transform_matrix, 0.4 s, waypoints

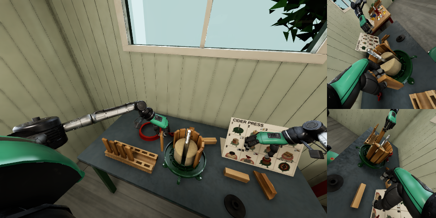R 563 -265 272, 0 0 -100, 13 99 0, 65, tips 15 6 124, 21 87 126, 4 87 126, -13 87 122, -27 89 109. L 477 214 277, 10 0 -99, -28 96 -3, 8, tips 15 -33 124, 24 -57 125, 6 -57 125, -10 -42 56, -22 -42 51. Base. Camera 82 35 770, 75 32 -58, 39 -92 0
right matrix: -0.992 0.128 0.003 0.563 0.128 0.992 -0.002 -0.265 -0.003 -0.001 -1.000 0.272; gripper: 0.065; thumb: 0.015 0.006 0.124; index: 0.021 0.087 0.126; middle: 0.004 0.087 0.126; ring: -0.013 0.087 0.122; little: -0.027 0.089 0.109
left matrix: -0.956 -0.276 0.100 0.477 -0.277 0.961 0.000 0.214 -0.096 -0.027 -0.995 0.277; gripper: 0.008; thumb: 0.015 -0.033 0.124; index: 0.024 -0.057 0.125; middle: 0.006 -0.057 0.125; ring: -0.010 -0.042 0.056; little: -0.022 -0.042 0.051
base: 0.000 0.000 0.000

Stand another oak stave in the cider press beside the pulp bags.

right matrix: -0.992 0.128 0.003 0.563 0.128 0.992 -0.001 -0.265 -0.003 -0.001 -1.000 0.271; thumb: 0.015 0.006 0.125; ring: -0.013 0.088 0.122; little: -0.027 0.088 0.109
left matrix: -0.991 -0.051 0.120 0.498 -0.053 0.999 -0.011 0.174 -0.119 -0.018 -0.993 0.273; gripper: 0.000; thumb: 0.017 -0.054 0.117; index: 0.022 -0.046 0.121; middle: 0.005 -0.046 0.120; little: -0.021 -0.041 0.052
